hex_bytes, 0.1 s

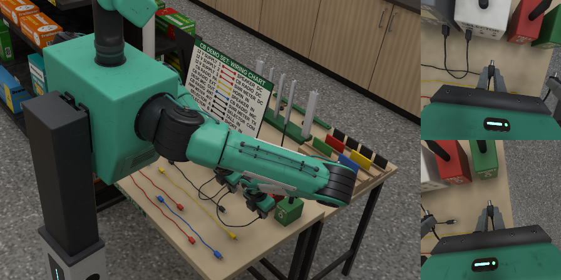R 265 1226 1208, 27 94 22, 64 0 -77, 14. L 164 1228 1331, 26 94 22, 65 0 -76, 14. Base. Camera 1335, 4 60 80, 100 -7 0

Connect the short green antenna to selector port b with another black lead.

800800800800800800FFF800800800800800800FFF800800800
